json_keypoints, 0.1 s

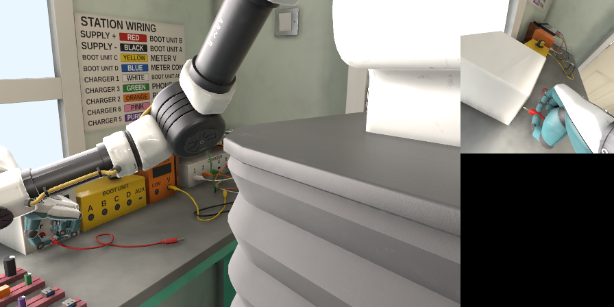R 205 -618 21, -1 -19 -98, -93 -36 8, 0, tips 19 35 106, 19 55 109, 7 45 64, -10 42 57, -22 42 52. Base. Camera 313 138 361, -55 -80 -23, -82 57 0
{"arm": {"points": [205.6, -595.0, 138.6, 214.3, -614.5, 20.1, 195.6, -621.8, 21.7], "thumb": [18.7, 34.9, 105.7], "index": [18.5, 55.2, 108.7], "middle": [6.6, 45.1, 63.6], "ring": [-9.8, 42.3, 57.0], "little": [-22.1, 41.7, 51.7]}, "base": [0.0, 0.0, 0.000]}

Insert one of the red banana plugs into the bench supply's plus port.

{"arm": {"points": [206.6, -597.9, 137.9, 215.3, -617.5, 19.4, 196.7, -624.8, 20.9], "thumb": [19.1, 39.6, 103.0], "index": [18.9, 51.2, 106.7], "middle": [6.6, 45.1, 63.7], "ring": [-10.3, 42.7, 56.5], "little": [-21.4, 41.8, 51.6]}, "base": [0.1, 0.1, 0.000]}
